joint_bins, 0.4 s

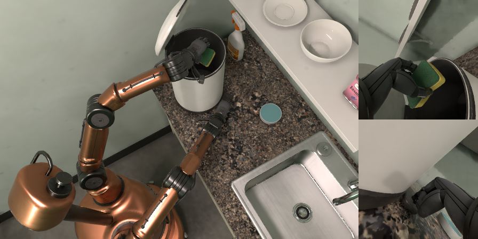R joints -25 82 -2 51 -5 -15 -10, 700 221 23, 46 34 -82, 71 41 57, 0, tips 18 37 68, 15 40 104, 5 36 62, -9 34 56. L joints -2 26 12 58 -69 58 45, 634 306 398, 28 27 -92, -83 -42 -37, 49, tips 14 -6 105, 17 -69 105, 3 -68 105, -11 -65 102. Torso joints 110. Camera 327 -276 1354, 10 37 -92, 88 -47 -10

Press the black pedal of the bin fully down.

128 128 128 128 128 128 128 0 128 128 128 128 128 128 128 128 128 128 128 128 149 118 128 173 110 101 161 109 128 128 128 128 128 128 128 128 128 128 128 128 128
